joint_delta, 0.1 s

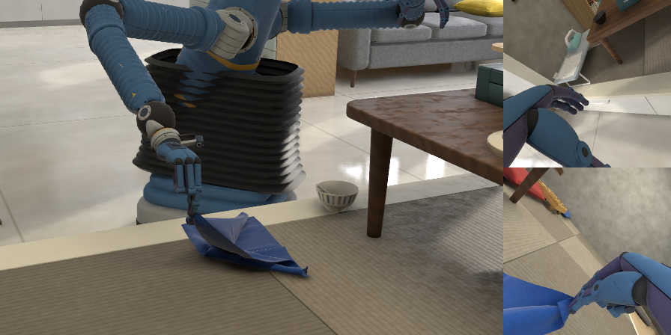R joints 87 116 -87 79 71 -4 37, 402 -1171 159, 29 -33 -90, 68 -59 44, 0, tips 16 30 144, 16 45 143, 6 35 74, -9 34 62. L joints 121 22 -58 114 63 -116 76, 703 -28 426, 0 0 -100, -100 0 0, 116, tips 15 27 139, 23 -111 142, 6 -111 142, -10 -112 137. Torso joints 9. Camera 992 -2520 749, -31 90 -32, 94 33 2

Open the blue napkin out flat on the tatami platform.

R425481503457529576517500t499507500i501493497m500500497r500500500
